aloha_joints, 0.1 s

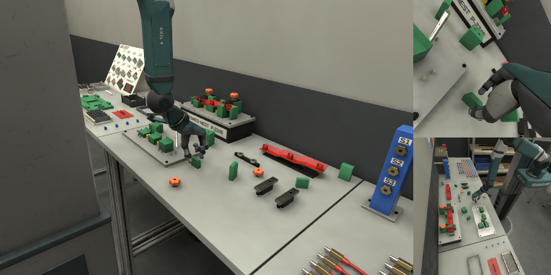R joints 102 63 116 -38 -16, -32 -465 25, -17 0 -99, 1 -100 0, 17, tips 15 24 124, 15 69 125, 6 43 75. Torso joints 855. Base. Camera -633 4 445, 69 -59 -42, -64 -77 3
[1.778, 1.101, 2.033, -0.656, -0.279, 0.18, 0.015, 0.024, 0.124, 0.015, 0.069, 0.125, 0.006, 0.043, 0.075, 0.855, 0.000, 0.000, 0.000]

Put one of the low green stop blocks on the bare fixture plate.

[1.777, 1.117, 2.023, -0.663, -0.279, 0.18, 0.015, 0.024, 0.124, 0.015, 0.069, 0.125, 0.006, 0.044, 0.074, 0.855, 0.000, 0.000, 0.001]
